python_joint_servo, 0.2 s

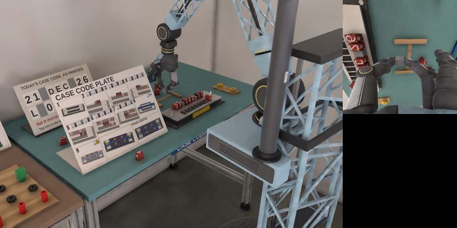R joints 3 25 6 116 -4 33 1, 660 21 92, 10 1 -100, 99 8 10, 19, tips 0 -23 175, 30 96 176, 0 19 178, -30 98 175. Torso joints 447. Base. Camera -608 1047 830, 67 -56 -48, -64 -77 0
arm.servo_j([0.049, 0.441, 0.100, 2.029, -0.072, 0.574, 0.016])
arm.gripper.move(0.019)
arm.move_thumb(0.000, -0.023, 0.175)
arm.move_index(0.030, 0.096, 0.176)
arm.move_middle(0.000, 0.019, 0.178)
arm.move_ring(-0.030, 0.098, 0.175)
torso.move(0.447)
base.move(0.000, 0.000, 0.000)

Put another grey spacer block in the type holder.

arm.servo_j([0.130, 0.357, 0.113, 2.157, -0.052, 0.513, -0.072])
arm.gripper.move(0.004)
arm.move_thumb(0.000, -0.013, 0.172)
arm.move_index(0.030, 0.095, 0.176)
arm.move_middle(0.000, 0.004, 0.172)
arm.move_ring(-0.030, 0.097, 0.175)
